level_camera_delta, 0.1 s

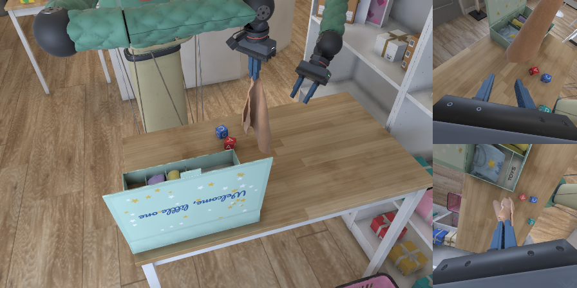R 91 556 895, -1 100 3, -75 -2 66, 3. L 264 715 990, -49 71 -51, -72 0 70, 44. Base. Camera 962, -3 68 73, 100 4 0

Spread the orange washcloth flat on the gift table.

R483496518501499501498 L500500500 B500500500
